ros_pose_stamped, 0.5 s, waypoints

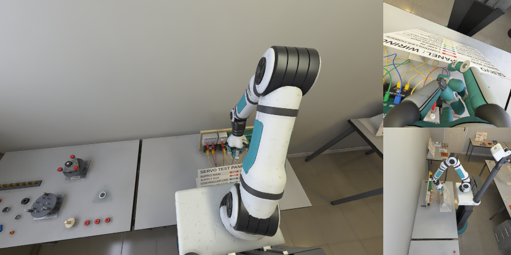R 341 -120 1104, -47 0 -88, 52 81 -27, 24, tips 0 33 87, 15 -5 146, -9 -8 125, -10 13 147, 19 3 102. Base. Camera 15 175 1875, 59 -9 -80, -14 -99 0
pose: {position: {x: 0.3407, y: -0.1195, z: 1.1036}, orientation: {x: -0.301, y: -0.922, z: 0.074, w: 0.230}}
gripper: {position: 0.0244}
thumb: {thumb_x: 0.0000, thumb_y: 0.0325, thumb_z: 0.0874}
index: {index_x: 0.0153, index_y: -0.0050, index_z: 0.1462}
middle: {middle_x: -0.0087, middle_y: -0.0079, middle_z: 0.1249}
ring: {ring_x: -0.0097, ring_y: 0.0130, ring_z: 0.1466}
little: {little_x: 0.0186, little_y: 0.0033, little_z: 0.1021}
base: {forward: 0.0000, left: 0.0000, turn_left: 0.000}

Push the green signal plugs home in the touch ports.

pose: {position: {x: 0.3216, y: -0.1202, z: 1.0656}, orientation: {x: -0.301, y: -0.922, z: 0.074, w: 0.230}}
gripper: {position: 0.0281}
thumb: {thumb_x: 0.0000, thumb_y: 0.0280, thumb_z: 0.0999}
index: {index_x: 0.0153, index_y: -0.0049, index_z: 0.1462}
middle: {middle_x: -0.0127, middle_y: -0.0179, middle_z: 0.1097}
ring: {ring_x: -0.0102, ring_y: 0.0135, ring_z: 0.1465}
little: {little_x: 0.0199, little_y: 0.0061, little_z: 0.0929}
base: {forward: 0.0001, left: 0.0000, turn_left: 0.000}
